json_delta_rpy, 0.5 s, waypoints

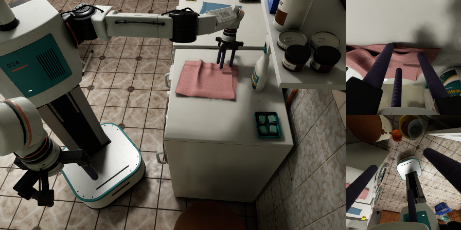R 590 -98 1212, 0 0 -100, 41 -91 0, 116. L 342 768 873, 19 -32 -93, 60 79 -15, 63. Camera 951 -16 1789, -48 33 -81, 64 77 -5

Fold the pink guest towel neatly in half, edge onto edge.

{"right": {"position": {"x": 0.3, "y": 1.2, "z": 0.0}}, "left": {"position": {"x": 6.1, "y": 2.3, "z": -2.6}, "rotation": {"roll": -0.5, "pitch": 0.2, "yaw": 2.5}, "grip": 0.60}}
